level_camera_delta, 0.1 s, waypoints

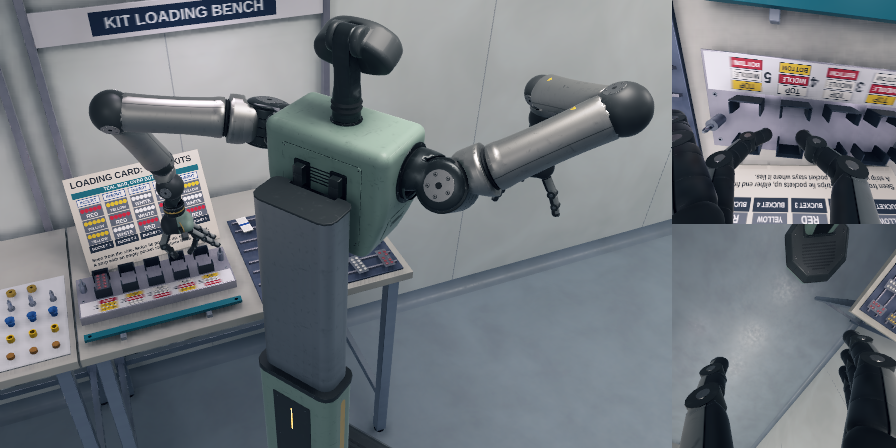R 489 913 1319, 0 100 0, -83 0 56, 126, tips 0 -75 145, 23 74 147, 0 74 147, -23 74 147. L -446 1207 1466, 1 100 0, -92 1 -39, 26, tips 0 23 145, 23 -103 129, 0 -21 146, -23 -101 131. Base. Camera 1312, 1 60 80, 100 -1 0

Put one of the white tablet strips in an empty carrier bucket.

R499500500500500500500 L571500521501503500501t500500500i500501500m500500500r500498498 B500500500
